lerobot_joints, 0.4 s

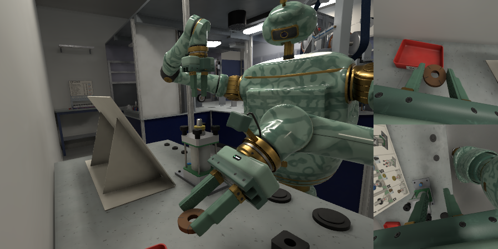R joints 122 44 -72 117 -118 142 120, 396 -182 1106, 1 0 -100, -100 9 -1, 32. L joints 74 32 -61 92 51 -62 -127, 712 114 936, 79 -31 -53, -37 -93 -1, 44. Torso joints 236. Base. Camera 893 317 1125, -64 -74 -18, -75 66 -5
{"right_j1.pos": 121.9, "right_j2.pos": 44.2, "right_j3.pos": -72.3, "right_j4.pos": 117.3, "right_j5.pos": -118.0, "right_j6.pos": 142.1, "right_j7.pos": 119.7, "right_grip.pos": 29, "left_j1.pos": 74.1, "left_j2.pos": 31.5, "left_j3.pos": -60.7, "left_j4.pos": 91.9, "left_j5.pos": 51.3, "left_j6.pos": -62.4, "left_j7.pos": -126.7, "left_grip.pos": 40, "t1.pos": 236.3, "forward.pos": 0.0, "left.pos": 0.0, "turn_left.pos": 0.0}

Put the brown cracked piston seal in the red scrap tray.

{"right_j1.pos": 121.8, "right_j2.pos": 44.2, "right_j3.pos": -72.2, "right_j4.pos": 117.3, "right_j5.pos": -118.0, "right_j6.pos": 142.1, "right_j7.pos": 119.8, "right_grip.pos": 29, "left_j1.pos": 81.2, "left_j2.pos": 23.2, "left_j3.pos": -62.0, "left_j4.pos": 69.0, "left_j5.pos": 57.1, "left_j6.pos": -58.2, "left_j7.pos": -137.0, "left_grip.pos": 39, "t1.pos": 236.3, "forward.pos": 0.0, "left.pos": 0.0, "turn_left.pos": 0.0}
